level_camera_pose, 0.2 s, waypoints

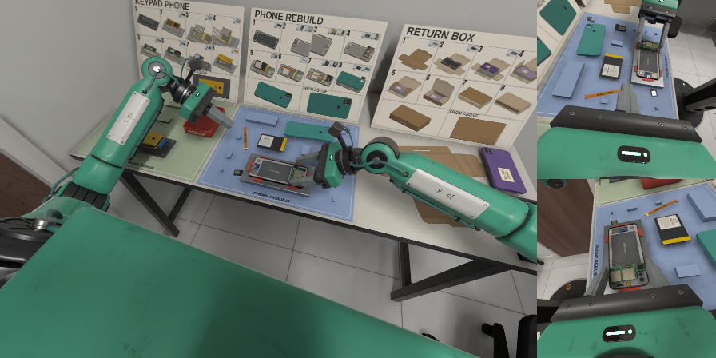R 80 493 377, -79 58 23, 27 -1 96, 68. L -115 435 505, 79 57 -22, -27 0 -96, 0. Base. Camera 533, 0 81 58, 100 0 0
R520623344421558523527499596068 L471609376579557478473500404000 B500500500

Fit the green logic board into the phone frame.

R520624344422558523528500596067
